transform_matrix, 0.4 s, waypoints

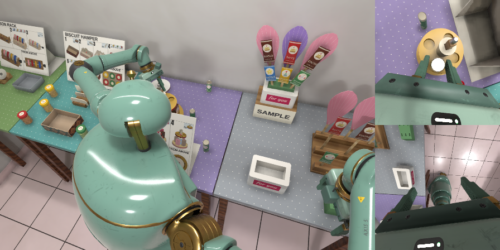R 412 -371 378, 0 0 -100, -58 -82 0, 110. L 348 493 159, 8 -50 -86, -99 -16 0, 40. Base. Camera 16 -371 1049, 29 53 -79, 83 -55 -6
right matrix: 0.818 -0.575 -0.003 0.412 -0.575 -0.818 -0.003 -0.371 -0.001 0.004 -1.000 0.378; gripper: 0.110
left matrix: 0.143 -0.986 0.083 0.348 -0.852 -0.165 -0.496 0.493 0.503 0.000 -0.864 0.159; gripper: 0.040
base: 0.000 0.000 0.000

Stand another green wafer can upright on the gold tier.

right matrix: 0.818 -0.575 -0.004 0.412 -0.575 -0.818 -0.003 -0.371 -0.002 0.004 -1.000 0.378
left matrix: 0.123 -0.990 0.069 0.350 -0.862 -0.141 -0.487 0.484 0.492 0.001 -0.871 0.217; gripper: 0.045
